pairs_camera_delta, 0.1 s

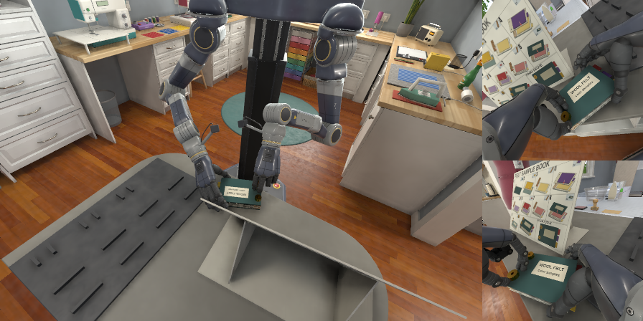R -45 99 724, 64 62 46, -6 63 -77, 96, tips 12 -14 121, 21 116 118, 3 98 124, -12 117 116, -28 114 95. L 59 78 732, -7 72 69, 21 -66 72, 24, tips 15 -26 124, 24 -65 126, 6 -65 126, -10 -40 66, -22 -39 59. Base. Camera 597, 7 -72 -69

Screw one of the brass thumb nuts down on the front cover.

R: position x=+0 y=+0 z=+0 rotation rx=+0.1 ry=+0.0 rz=+0.0 thumb thumb_x=+0 thumb_y=+1 thumb_z=+1 index index_x=+0 index_y=+0 index_z=+1 middle middle_x=+0 middle_y=-3 middle_z=+0 little little_x=+0 little_y=+0 little_z=+0 | L: position x=+0 y=+1 z=+0 rotation rx=-0.3 ry=+3.8 rz=+3.6 grip=-10 thumb thumb_x=+0 thumb_y=-6 thumb_z=+0 index index_x=+0 index_y=+5 index_z=+0 middle middle_x=+0 middle_y=+4 middle_z=+0 ring ring_x=+0 ring_y=+0 ring_z=+1 little little_x=+1 little_y=+0 little_z=+0 | base forward=+0 left=+0 turn_left=+0.0
